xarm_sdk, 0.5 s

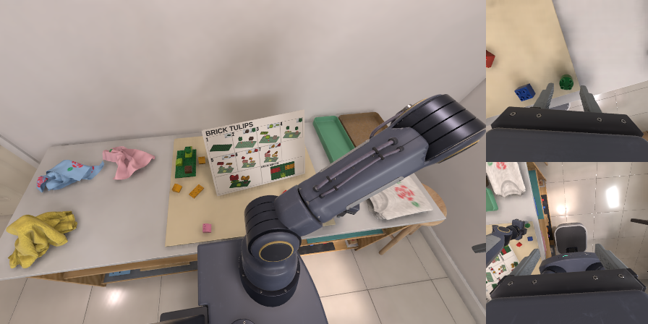R 376 31 485, 0 0 -100, 0 -100 0, 110. L 366 319 57, 0 0 -100, 91 -43 0, 52. Base. Head 82 55. Camera -17 72 832, 8 57 -82, 99 -14 0
right.set_servo_cartesian([376.3, 31.4, 484.7, 179.9, 0.1, -0.1])
right.set_gripper_position(850)
left.set_servo_cartesian([366.4, 319.3, 57.2, -179.7, -0.1, 64.8])
left.set_gripper_position(400)
base.move(0.0, 0.0, 0.0)
head.move(82.0, 55.1)

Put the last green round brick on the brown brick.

right.set_servo_cartesian([376.4, 31.5, 484.7, 179.9, 0.0, -0.1])
left.set_servo_cartesian([366.3, 321.4, 50.9, -179.9, 0.0, 64.8])
left.set_gripper_position(345)
base.move(0.0, -0.1, 0.0)
